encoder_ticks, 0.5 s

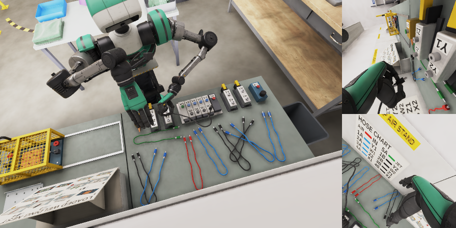R joints 115 26 -73 83 -106 97 -126, 549 -58 440, 0 0 -100, 100 0 0, 96, tips 15 -12 123, 21 106 124, 4 106 125, -13 107 122, -28 104 102. L joints 48 61 -68 129 27 -19 -33, 462 34 144, 86 -23 -45, 20 97 -10, 3, tips 19 -33 107, 19 -57 107, 7 -45 63, -10 -43 56, -22 -42 51. Torso joints 277. Base. Camera 883 -40 992, -45 11 -89, 41 91 -9
3360,2339,1216,2992,837,3150,617,96,15,-12,123,21,106,124,4,106,125,-13,107,122,-28,104,102,2595,2741,1273,3515,2351,1836,1678,3,19,-33,107,19,-57,107,7,-45,63,-10,-43,56,-22,-42,51,277,0,0,2048

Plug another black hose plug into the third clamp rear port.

3360,2339,1216,2992,837,3150,617,96,15,-12,123,21,106,124,4,106,125,-13,107,122,-28,104,102,2543,2746,1241,3476,2261,1930,1604,0,19,-40,103,20,-50,104,7,-45,63,-10,-44,55,-21,-42,51,277,0,0,2048
